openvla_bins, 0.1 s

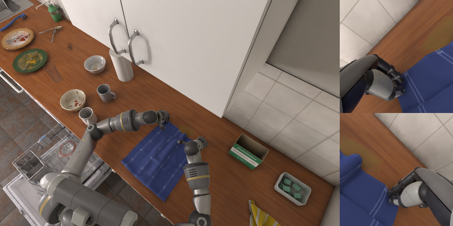R 160 185 1179, 2 51 86, 63 -68 39, 0, tips 12 34 105, 21 42 106, 5 44 105, -8 34 56, -18 33 50. L -28 52 1260, 2 51 86, -62 68 -39, 3, tips 13 -29 104, 20 -45 106, 5 -45 105, -8 -33 56, -18 -33 50. Camera 1125, -2 -51 -86

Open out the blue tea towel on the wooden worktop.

128 128 128 128 128 128 0 128 129 128 128 128 128 128 127 128 128 128 128 128 128 128 128 128 128 128 128 128 0 128 127 128 128 128 128 128 128 128 128 128 128 128 128 128
